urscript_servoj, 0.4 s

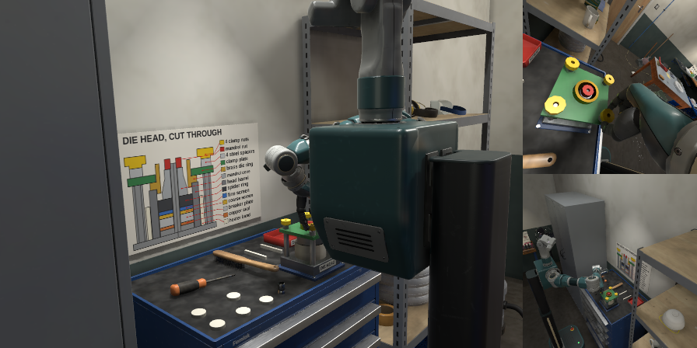R joints 108 55 -119 119 86 -109 169, 413 -281 156, 1 0 -100, -32 -95 -1, 12, tips 15 29 124, 15 67 125, 7 45 63, -10 43 56, -22 42 51. Torso joints 848. Base. Camera -296 634 496, 69 -70 -16, -72 -70 -4
servoj([1.8864, 0.9589, -2.0708, 2.0767, 1.4948, -1.9070, 2.9583])
rq_move(223)
set_thumb([0.015, 0.029, 0.124])
set_index([0.015, 0.067, 0.125])
set_middle([0.007, 0.045, 0.063])
set_ring([-0.010, 0.043, 0.056])
set_little([-0.022, 0.042, 0.051])
set_torso([0.848])
set_base([0.000, 0.000, 0.0000])

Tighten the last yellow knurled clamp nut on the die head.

servoj([1.9512, 1.0620, -2.1406, 2.2743, 1.1814, -1.7997, 2.5200])
rq_move(210)
set_thumb([0.014, 0.025, 0.124])
set_index([0.015, 0.070, 0.125])
set_middle([0.007, 0.044, 0.063])
set_little([-0.021, 0.041, 0.051])
set_base([0.000, 0.000, 0.0005])
